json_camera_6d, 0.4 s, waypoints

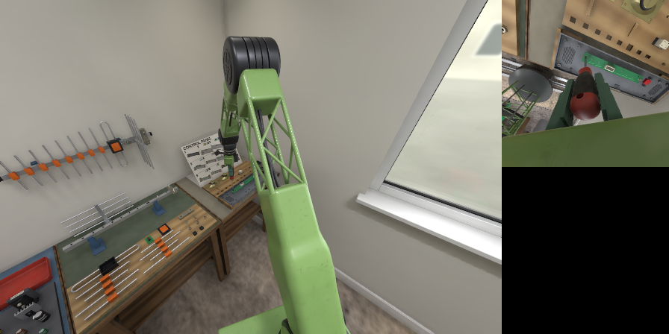R -115 38 1001, 1 83 56, 6 -56 83, 32. Base. Camera 760, 0 -83 -56
{"arm": {"position": [-0.115, 0.038, 1.001], "rotation": [-0.998, -0.029, 0.058, 0.065, -0.559, 0.827], "gripper": 0.032}, "base": [0.000, 0.000, 0.000]}

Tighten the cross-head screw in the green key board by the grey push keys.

{"arm": {"position": [-0.116, 0.041, 1.003], "rotation": [-0.998, -0.030, 0.058, 0.065, -0.560, 0.826], "gripper": 0.000}, "base": [0.000, 0.000, 0.000]}
